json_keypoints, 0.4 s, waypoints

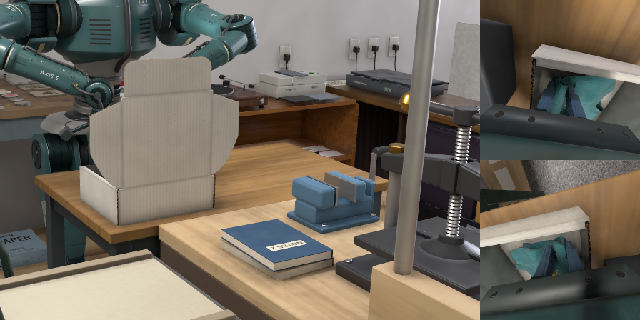R 455 -193 40, 10 10 -99, -99 3 -10, 24. L 457 -84 40, 10 -11 -99, 99 -4 10, 24. Base. Camera 1926 -918 561, -78 57 -27, 58 81 4
{"right": {"points": [443.1, -204.8, 159.1, 477.0, -193.2, 42.5, 433.3, -191.8, 38.2]}, "left": {"points": [445.3, -70.6, 158.3, 478.3, -84.7, 41.7, 435.0, -82.7, 37.3]}, "base": [0.0, 0.0, 0.000]}

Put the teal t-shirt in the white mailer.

{"right": {"points": [438.3, -204.4, 274.9, 482.8, -193.5, 161.9, 439.7, -192.1, 153.6]}, "left": {"points": [441.0, -70.8, 274.2, 485.6, -85.3, 161.6, 443.0, -83.7, 152.9]}, "base": [0.0, -0.1, 0.000]}
